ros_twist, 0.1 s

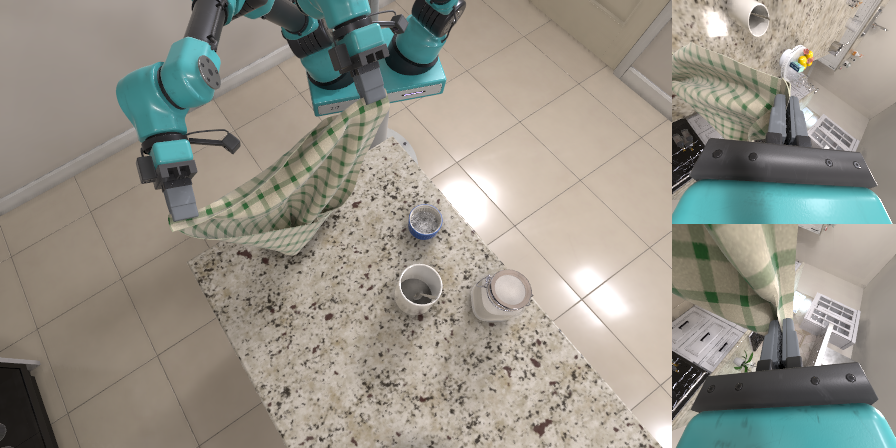R 775 -482 492, 92 7 -38, 31 48 82, 3. L 618 -144 492, 74 17 -64, 58 31 75, 3. Camera 1076 -259 1072, -37 2 -93, 18 98 -6

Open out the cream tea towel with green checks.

right_twist: {linear: {x: 0.042, y: 0.015, z: 0.156}, angular: {x: 0.26, y: -0.66, z: 0.01}}
right_gripper: {position: 0.004}
left_twist: {linear: {x: 0.038, y: 0.019, z: 0.159}, angular: {x: 0.13, y: -0.58, z: 0.00}}
left_gripper: {position: 0.000}
